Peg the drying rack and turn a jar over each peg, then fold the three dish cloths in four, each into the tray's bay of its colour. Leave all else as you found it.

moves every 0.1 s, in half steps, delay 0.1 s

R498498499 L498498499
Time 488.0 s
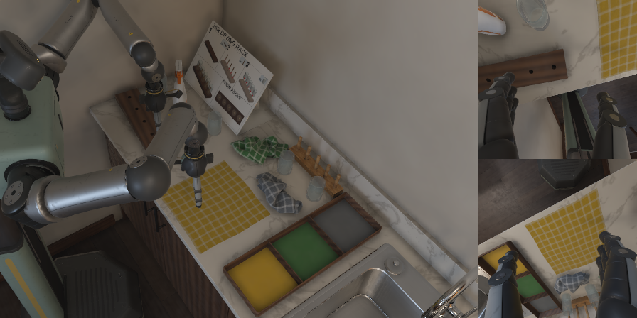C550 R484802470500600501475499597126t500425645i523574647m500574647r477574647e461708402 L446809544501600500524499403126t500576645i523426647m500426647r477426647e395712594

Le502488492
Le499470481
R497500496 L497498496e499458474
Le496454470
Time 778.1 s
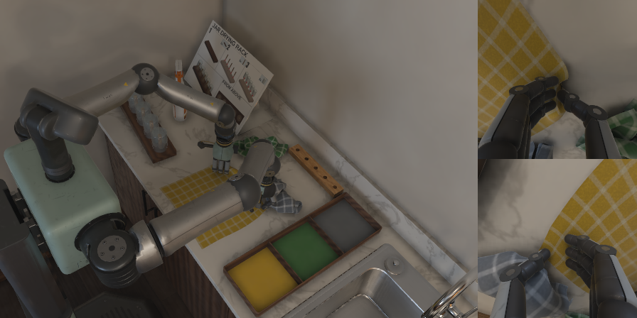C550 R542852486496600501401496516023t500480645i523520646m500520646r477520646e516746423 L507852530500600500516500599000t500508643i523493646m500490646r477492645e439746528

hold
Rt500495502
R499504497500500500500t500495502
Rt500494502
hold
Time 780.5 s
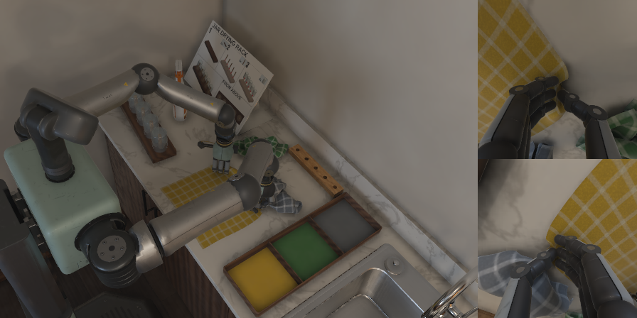C550 R542852486498600501401498516000t500491646i523503647m500504648r477501647e516746423 L507852530500600500516500599000t500508643i523493646m500491646r477492645e439746528

Rt500505498i500498499m500494498r500497499
Rt500509496i500497499m500492497r500496498
hold
Rt500509496
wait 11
R496504495 L497498498
R496498495 L497494498
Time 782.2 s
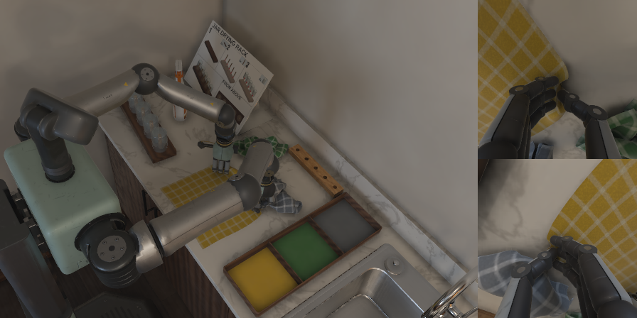C550 R542852486498600501401498516000t500492646i523498646m500505649r477497645e516746423 L507852530500600500516500599000t500508643i523493646m500491646r477492645e439746528

R496492495 L497488498
R496484495m500491496 L495480497
R496478495 L495476497
R494478494 L495478497
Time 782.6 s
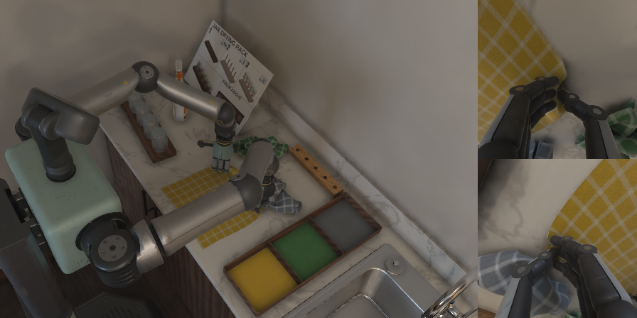C550 R542850486498600501401498516000t500493646i523498646m500506649r477497645e517744422 L507849530500600500516500599000t500508643i523493646m500490646r477492645e438743529

R493482496 L496482495
R497484498 L497486496
R499488497 L498488499
R497492496 L497490498
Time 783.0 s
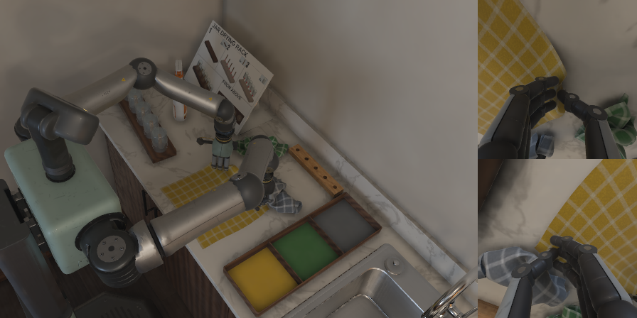C550 R541847486498600501401498516000t500493646i523498646m500506649r477497645e517742421 L506846529500600500516500599000t500508643i523493646m500490646r477492645e438742529

Rt500501499i500506501m500498497r500507501 L497494498
hold
Rm500498498
R498498499t500502499i500502501r500502501
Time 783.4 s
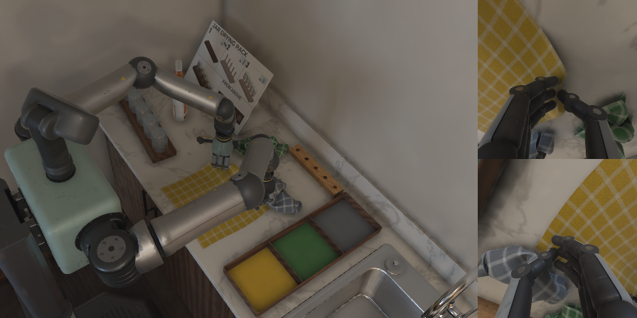C550 R541846485498600501401498516000t500493645i523502646m500507648r477501646e517741421 L506845529500600500516500599000t500508643i523493646m500490646r477492645e437741530

Rt500503498i500500499m500496498
Ri500499499r500499500
Rt500503499
Rt500504499
hold
Rt500503499
Rt500502499
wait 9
R497498496500494500500t500500499i500501501m500498499r500502500
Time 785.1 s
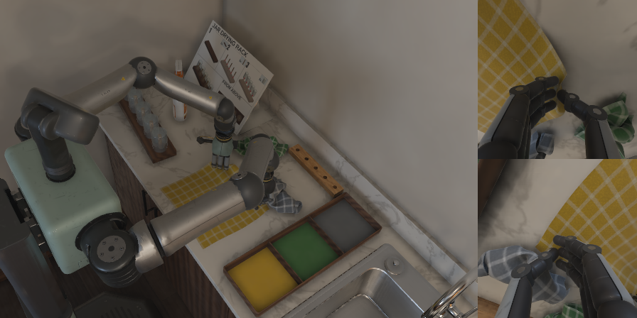C550 R541846486498600501401498516000t500494645i523503646m500508648r477503646e517741421 L506845529500600500516500599000t500508643i523493646m500490646r477492645e437741530

R497500496500486500500t500490500i500511502m500508500r500512501
R497502496500478500500t500478501i500519502m500518500r500519501
R495502497500472500500t500475500i500524500m500522499r500522500
R495500497500468500500t500477500e495508509
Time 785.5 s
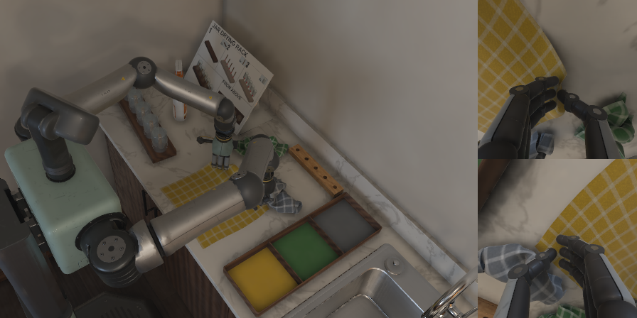C550 R541846485498600500400497506009t500487645i523511647m500514647r477511647e517741421 L506845529500600500516500599000t500508643i523493646m500490646r477492645e437741530

R497500498500468500500i500516499m500513499r500516499
R497502496500470500500r500511500
R495502497501468498500t500497500e495506509
R495502497501468498500e500512504
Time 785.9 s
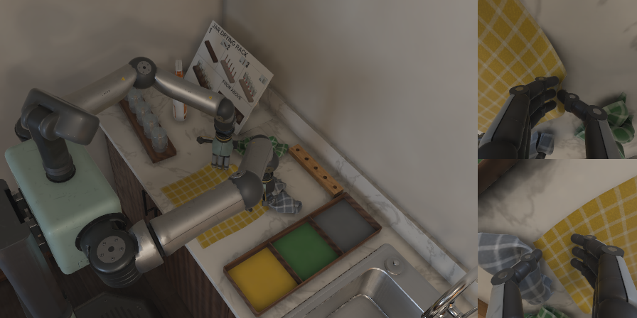C550 R540847485497600500402497482049t500465645i523531647m500532647r477531646e516741422 L506845529500600500516500599000t500508643i523493646m500490646r477492645e437741530

R496502495500468500500
R497502496500470500500
R497502498500470500500e496510507
R497500498500474500500
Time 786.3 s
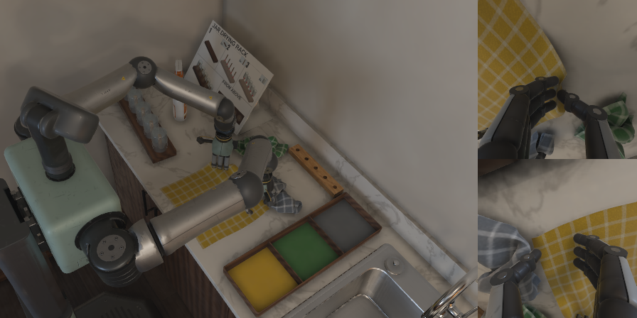C550 R540848485498600499409498459052t500465645i523534647m500534647r477534647e517741422 L506845529500600500516500599000t500508643i523493646m500490646r477492645e437741530

R495500497500478500500
R497498498500482500500
R497500496500488500500
hold
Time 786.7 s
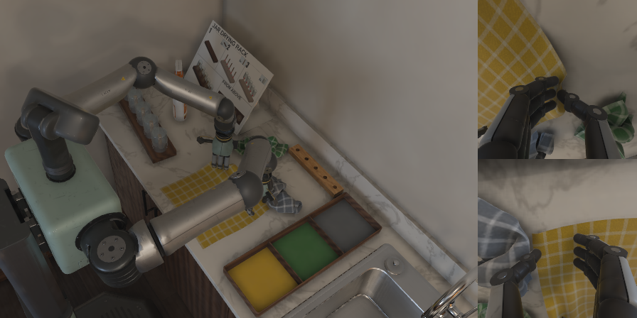C550 R540848485498600499418498443052t500465645i523534647m500534647r477534647e516741422 L506845529500600500516500599000t500508643i523493646m500490646r477492645e437741530

hold
hold
hold
R497498498
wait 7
R500502496
R503506495
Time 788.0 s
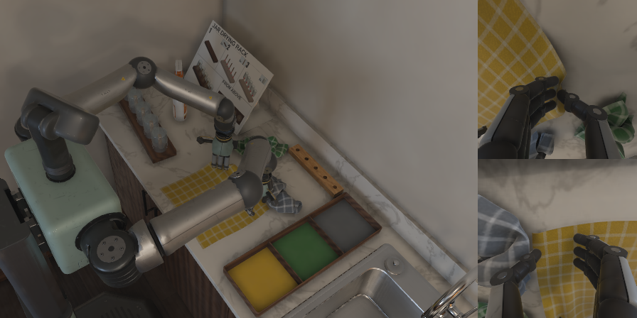C550 R540848485498600499419498442052t500465645i523534647m500534647r477534647e516741422 L506845529500600500516500599000t500508643i523493646m500490646r477492645e437741530

R506510494
R508514493
R506514494
R502512497
